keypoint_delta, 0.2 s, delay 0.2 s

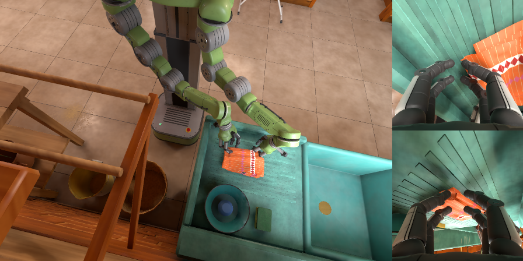R 236 910 312, 35 86 -38, 73 0 68, 24, tips 19 -20 147, 18 20 147, -18 20 147, -18 -20 147. L 387 919 313, -10 98 15, -65 5 -76, 12, tips 19 14 147, 18 -14 146, -18 -14 147, -18 14 146. Camera 938, 5 91 40, 100 -6 0

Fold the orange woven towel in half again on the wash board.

R498494496509503509509498509t500500500i500500500m500501500r500500500 L500502500497499497503499504t500501500i500500501m500500500r500500501
